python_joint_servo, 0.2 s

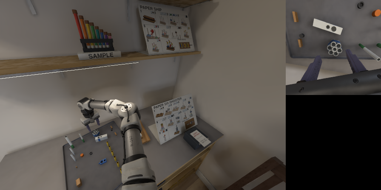R joints -4 95 -104 65 101 -80 15, 761 376 104, 0 -1 -100, -80 61 0, 62. Torso joints 684. Base. Head 0 31. Camera 260 0 698, 85 0 -52, 0 -100 0
arm.servo_j([-0.077, 1.660, -1.818, 1.138, 1.756, -1.392, 0.267])
arm.gripper.move(0.062)
torso.move(0.684)
base.move(0.000, 0.000, 0.000)
head.move(-0.002, 0.548)

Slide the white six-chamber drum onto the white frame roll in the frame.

arm.servo_j([-0.092, 1.628, -1.825, 1.123, 1.732, -1.370, 0.273])
head.move(0.001, 0.546)
